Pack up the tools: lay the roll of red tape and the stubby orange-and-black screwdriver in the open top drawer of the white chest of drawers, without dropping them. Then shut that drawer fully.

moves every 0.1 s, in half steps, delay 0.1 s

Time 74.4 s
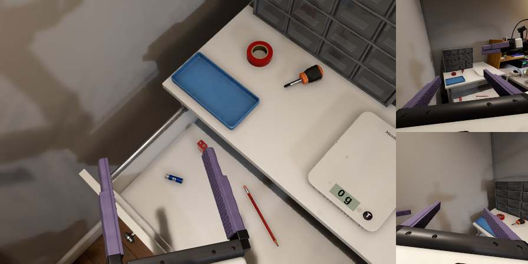C568 R478619289473514595591537520128e512678199 L410625288587517546548490413128e343688251

hold
R502502510497496497500
R505504527491492492500
R506506546485486486500
R502510562482480481500
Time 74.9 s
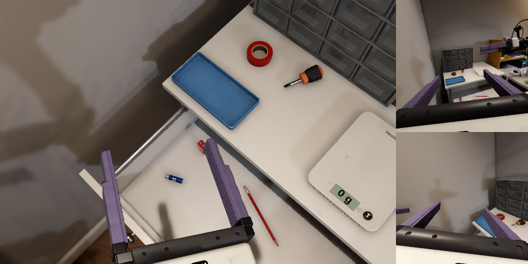C568 R479619293470519593591534522128e514675199 L410625288587517546548490413128e343688251

R504514575482478481500
R506520585481476482500
R511526594488478486500
R518528598500480489500
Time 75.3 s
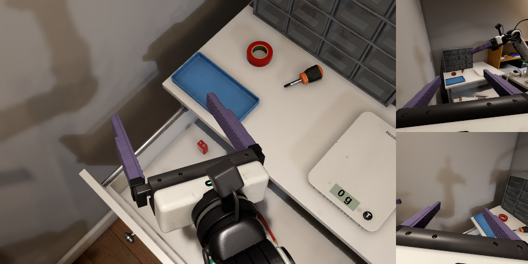C568 R480623310458537583590525535128e524654203 L410625288587517547548490413128e343688251

R523532598514488494500
R526534595527496500500
R530544585533506503500e501480499
R539552572533518506494e500508497
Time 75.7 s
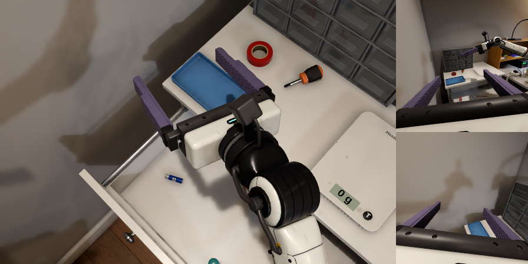C568 R485631331453529583588518544128e527636204 L410625288587517546548490413128e343688251

R546564556527526509500e498532496
R553570543520532511486e497534500
R552570532515534511500
R546564521512530514500
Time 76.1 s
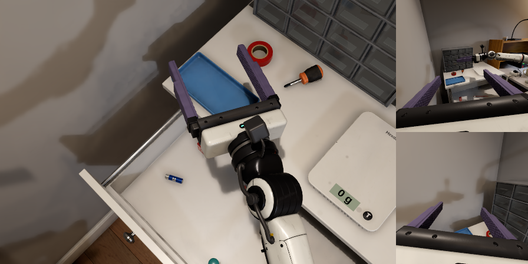C568 R495645342469511595594517529114e526640204 L410625288587517546548490413128e343687251

R543556518510528512492e499504510
R539552520506526508500e498510517
R536546523502524504500
R532548521499520504493
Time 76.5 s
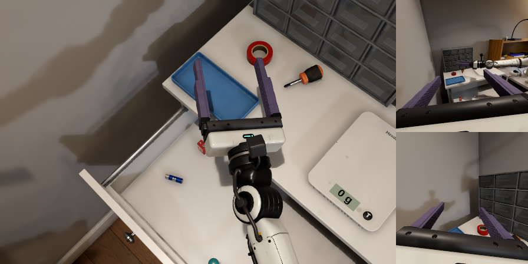C568 R504657347489503599597522510106e526642206 L410625288587517546548490413128e343688251

R532554530494522500500
R535560541487526496500
R534558548481526494497
R532558548476526494500
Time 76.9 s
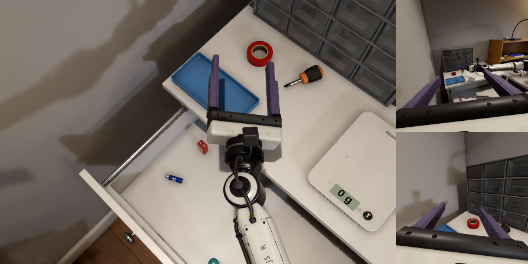C568 R512668355507509599597522492096e524649214 L410625288587517546548490413128e343688251

R529554548470524494500
R522546547467520494500
R519538542466516496500
R517534538465514497500
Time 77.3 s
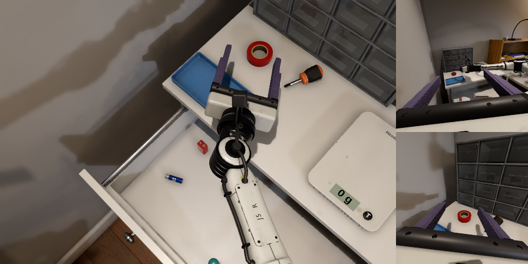C568 R517678364522527594595514473096e519650228 L410625288587517547548490413128e343688251

R514530535463510499500
R508528529465506500500
R505522521469504501500
R503518514475502501500
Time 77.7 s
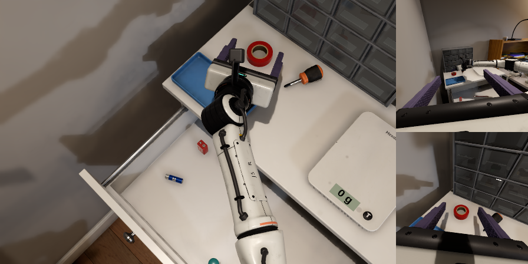C568 R520686373530552580593503463096e512647243 L410625288587517547548490413128e343688251

R502510510483502501500
R502504504492500500500
hold
R500500500
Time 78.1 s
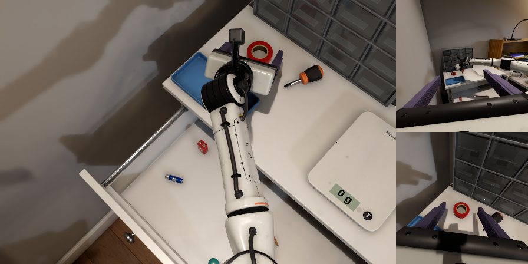C568 R521688375530561574593500463096e507645250 L410625288587517546548490413128e343688251

hold
R502508504
R508524512
R512536522
R511542526
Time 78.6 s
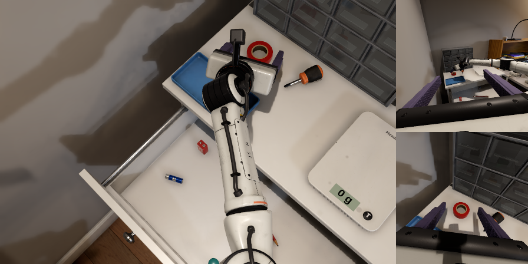C568 R521690376530561574593500463096e505646251 L410625288587517546548490413128e343688251

R511540524
R511534521
R508528518
R505520513
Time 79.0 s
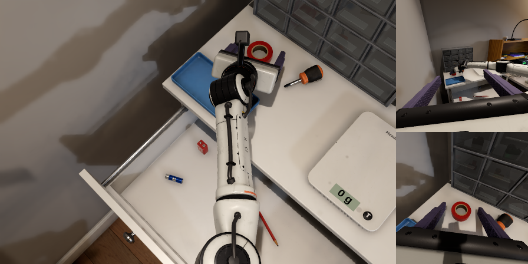C568 R524698381530561574593500463096e498649257 L410625288587517546548490413128e343688251

R505512507
R503506503
hold
hold
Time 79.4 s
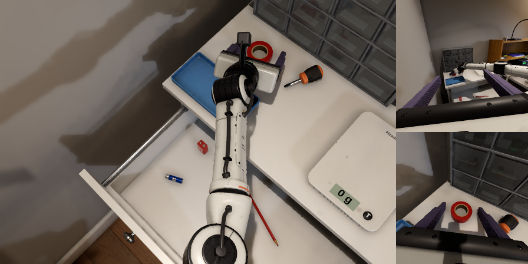C568 R525702383530561574593500463096e495650259 L410625288587517546548490413128e343688251

R500500500500500500460
R500500500500500500460
R500500500500500500460
R499500501500500500460
R500500500500502500460
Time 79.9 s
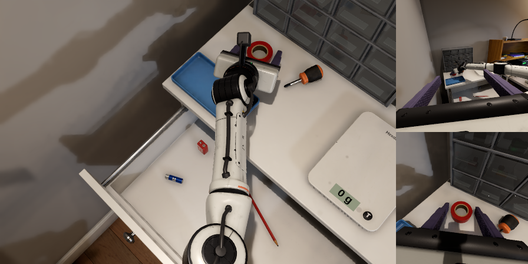C568 R525702383530561574593500463067e495650259 L410625288587517546548490413128e343688251

R500500500500500500490
R500500500500500500490
R500500500500500500490
hold
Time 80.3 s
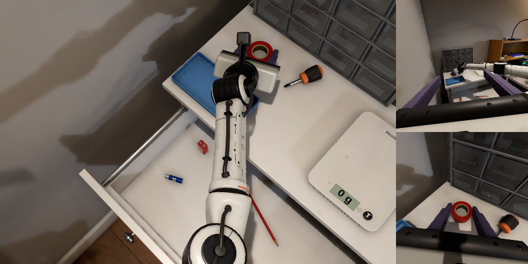C568 R525702383530561574593500462061e495650260 L410625288587517546548490413128e343688251

hold
hold
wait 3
R500480494
R498460485
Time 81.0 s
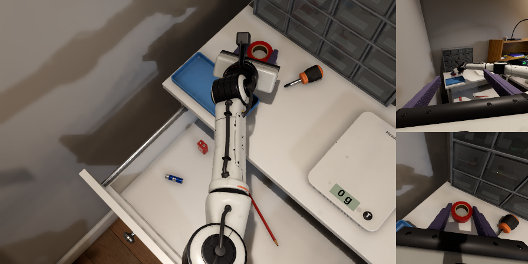C568 R525702383530561574593500462060e495650260 L410625288587517546548490413128e343688251

R496452458499502501500
R493458431496504502500
R491472410496504502500
R485484399494504503500
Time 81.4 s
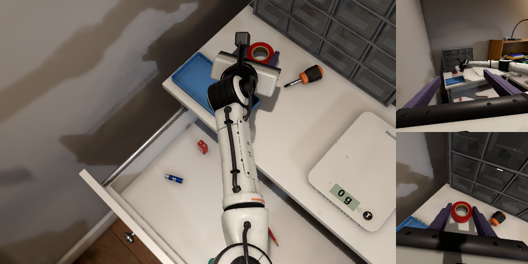C568 R524693374531561572592500461060e506647250 L410625288587517546548490413128e343688251

R483494394494504503500
R482498393496504502500
R481500395497504503500
R479500396497506503500
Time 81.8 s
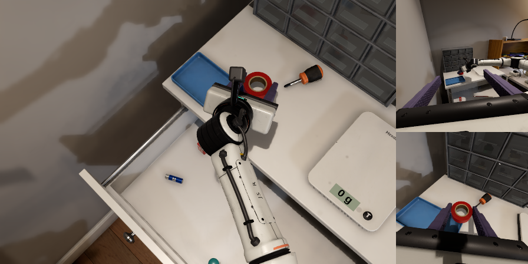C568 R520690352533563570591500458060e519644232 L410625288587517546548490413128e343688251

R478502395496506502500
R478504395496504502500
R479510396499504501500
R482516396499506501500
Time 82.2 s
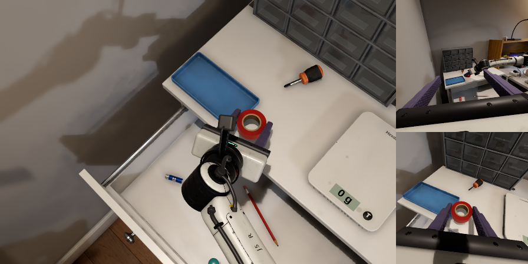C568 R516690329535564568589500455060e525639215 L410625288587517546548490413128e343688251

R488528399497508500500
R496540401496508502500
R508556412496506502500
R520570426499506501500
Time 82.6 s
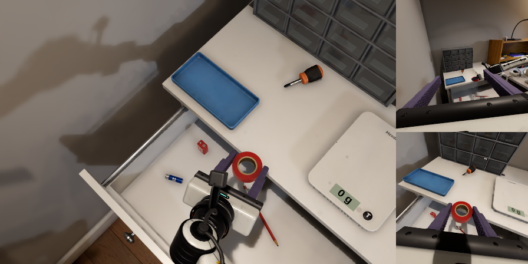C568 R513695307538565566587500450060e527632201 L410625288587517546548490413128e343688251

R532584445499508501500
R541590462497506500500
R549592480497504500500
R552590494500504500500
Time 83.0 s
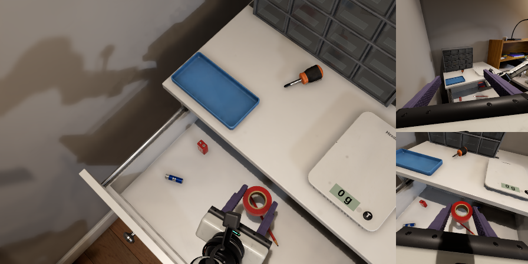C568 R519712294541566563584500446060e527630197 L410625288587517546548490413128e343688251

R551588504500504500500
R548584507500504500500
R543578510
R536570511
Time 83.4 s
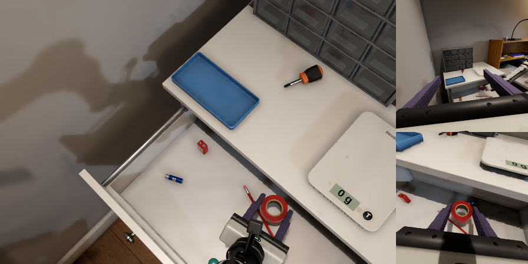C568 R531732294542566562583500444060e527636203 L410625288587517546548490413128e343688251

R527562509501502499500
R521554506e493530531
R513546507
R509536505
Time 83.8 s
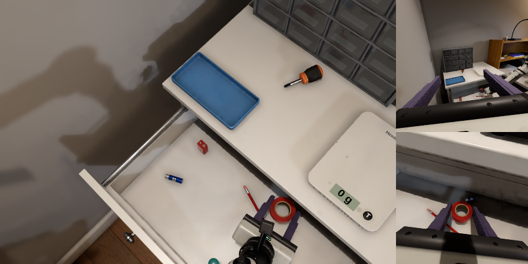C568 R537746296543565562582500443060e525644210 L410625288587517546548490413128e343688251

R504530498
R500518500
R500510500
hold
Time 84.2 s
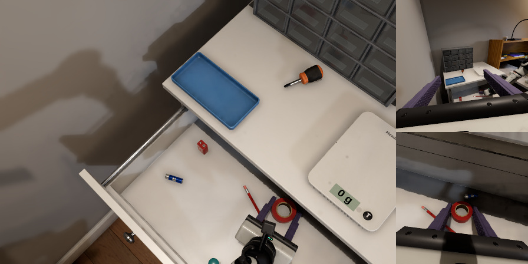C568 R538753297543565562582500443060e524648213 L410625288587517546548490413128e343688251

hold
hold
R499502499497500500524
hold
hold
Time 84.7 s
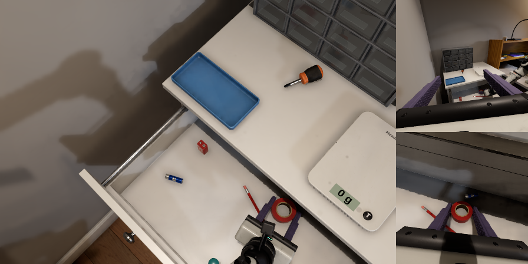C568 R538753297544565563582500443060e524648213 L410625288587517546548490413128e343688251

hold
R501500501
hold
hold
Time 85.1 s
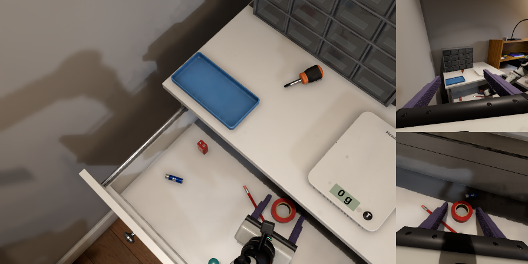C568 R538753297543565562582499443084e524648213 L410625288587517546548490413128e343688251

R500500500
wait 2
R497474497
R494446495
R486424492
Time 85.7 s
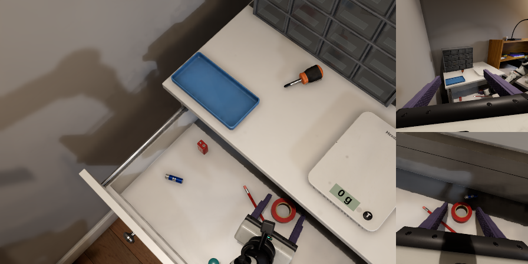C568 R538749296543565562582500443084e524647212 L410625288587517546548490413128e343688251

R476412488
R465408484
R456408483
R451408488
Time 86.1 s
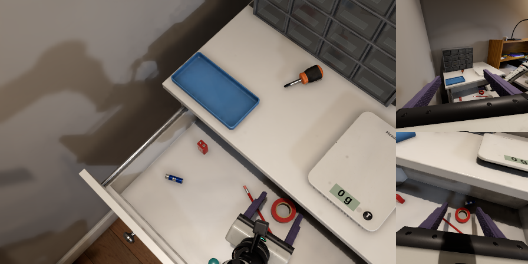C568 R532730293543565562582500443084e527636203 L410625288587517546548490413128e343688251

R450408495499502501500
R461406507
R473404524500498500500
R490408543503496500500
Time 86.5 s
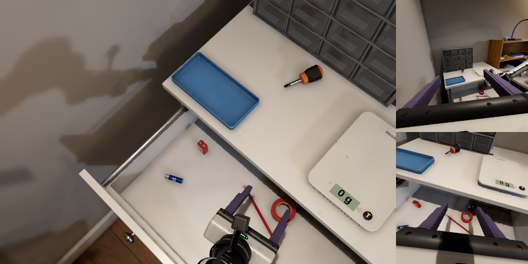C568 R522709293543566561582500442084e527629196 L410625288587517546548490413128e343688251

R507418561503496500500
R524438577501494499500
R536458588501492499500
R543474592503492500500
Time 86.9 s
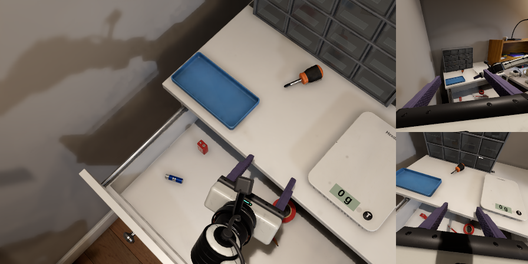C568 R525693308541565564584500446084e527630197 L410625288587517546548490413128e343688251

R547484593504492498500
R549488594503490497500
R550490596503490497500
R547488596504492498500e488522566
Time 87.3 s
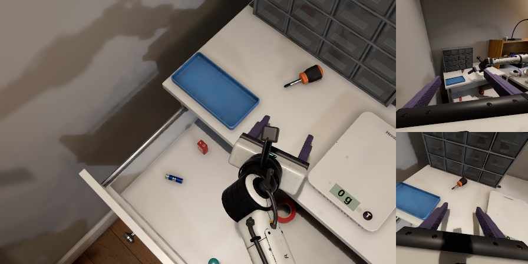C568 R535690328537564567588500452084e526636208 L410625288587517546548490413128e343688251

R545488596506494497500e483518569
R543486592506494497500
R541494582503494497500
R536500567503496497500
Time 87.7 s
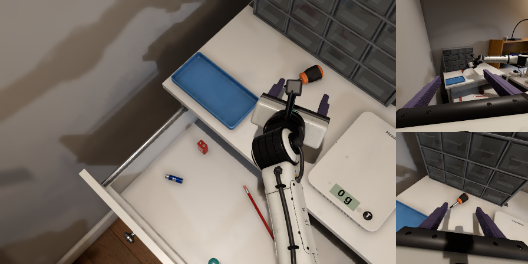C568 R544687349534562571590500456084e522641224 L410625288587517547548490413128e343688251

R527508547503498497500
R516508523
hold
hold
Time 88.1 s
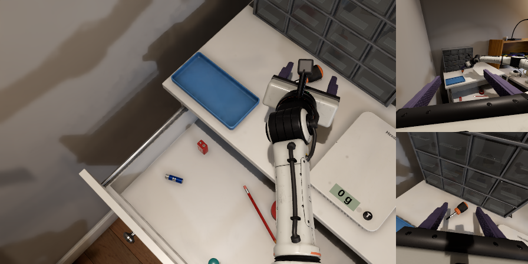C568 R549688357533561572591500458084e518643234 L410625288587517546548490413128e343688251

hold
R501502501
hold
R503508506
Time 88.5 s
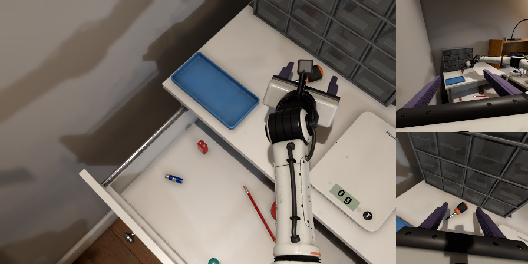C568 R549688357534561572591500458084e518643234 L410625288587517546548490413128e343688251

R506524514
R509538522
R511542526
R512538525
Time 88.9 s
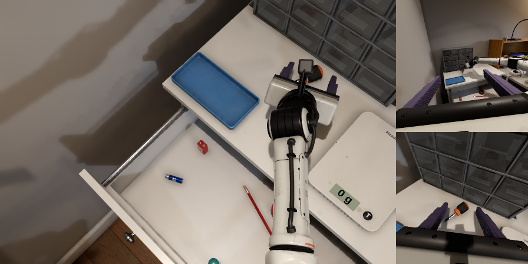C568 R551694361533561572591500458084e515645238 L410625288587517546548490413128e343688251

R511534521
R508526515
R506520511
R503512508
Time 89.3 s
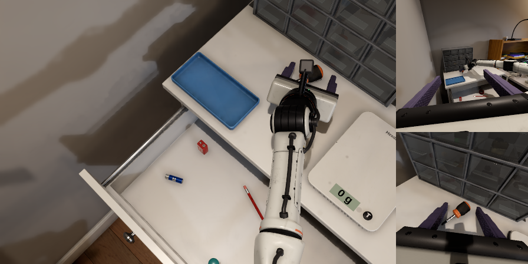C568 R553701365533561572591500458084e510648244 L410625288587517546548490413128e343688251

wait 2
R500500500500500500460
R500500500500500500460
R500500500500500500460
hold
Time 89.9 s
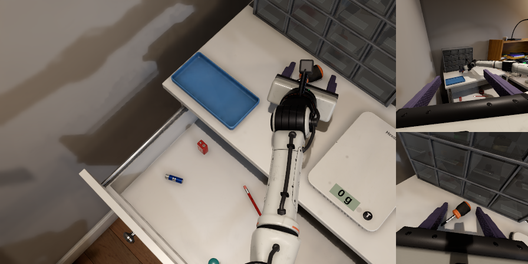C568 R553702366534561572591500458084e509649246 L410625288587517546548490413128e343688251

hold
R500500500500500500460
R500500500500500500490
R500500500500500500490
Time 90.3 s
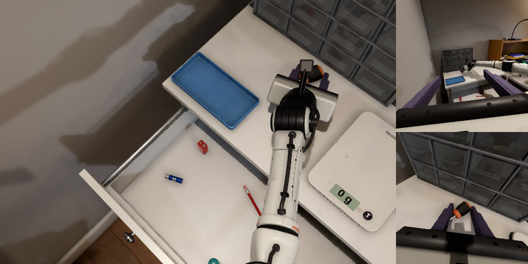C568 R553702366534561572591500458051e509649246 L410625288587517546548490413128e343688251

R500500500500500500490
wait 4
R497480497
R488460492500498500500
R469452474499496501500
R449458455497494503500
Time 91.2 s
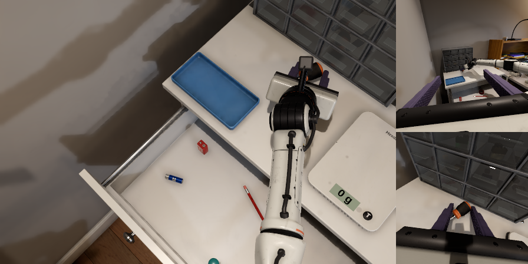C568 R551697364533561572591500459051e511648244 L410625288587517546548490413128e343688251

R433472440497494503500
R424486435496492502500
R418494432496490502500
R418500432497492503500
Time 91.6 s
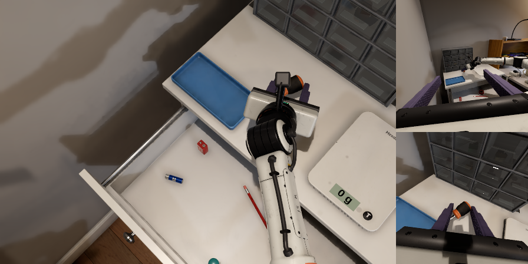C568 R536691351529563572593499463051e520643229 L410625288587517546548490413128e343688251

R420500431497492503500
R420500431499492501500
R420504431499492501500
R418508432499492501500
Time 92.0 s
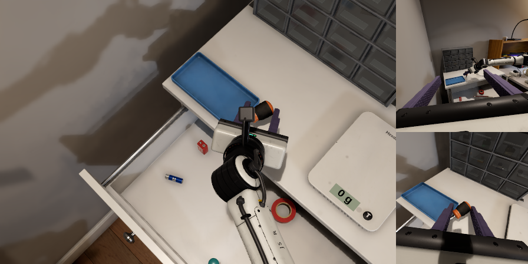C568 R519691336524563574595500468051e525639217 L410625288587517546548490413128e343688251

R420516434497490500500
R420526436499490499500
R423546445499488501500
R433564454499486501500
